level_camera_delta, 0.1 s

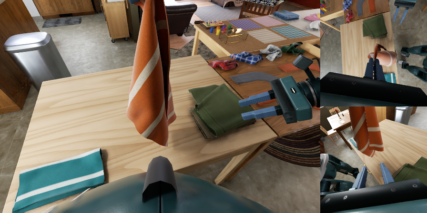R 236 320 279, -80 58 15, 18 0 98, 38. L -48 66 334, 34 89 29, -1 31 -95, 4. Base. Head 0 48. Camera 1421, 0 74 67, 100 0 0

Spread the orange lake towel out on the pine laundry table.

R500500500 L500500501500500500496 B516471550 E500500
